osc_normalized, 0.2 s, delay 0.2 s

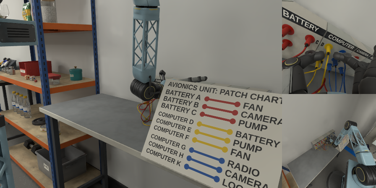R 594 -585 155, 83 -51 -23, -38 -81 45, 22, tips 0 -24 158, 30 124 157, 0 21 160, -30 124 157. Base. Camera -469 -713 412, 92 31 -24, 32 -95 -1

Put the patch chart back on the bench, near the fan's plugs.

[-0.089, 0.040, 0.079, 0.074, 0.155, -0.091, 0.72, 0.000, 0.000, 0.000, 0.000, 0.000, 0.000, 0.000, 0.000, 0.000, 0.000, 0.000, 0.000, -0.002, 0.000, -0.001]
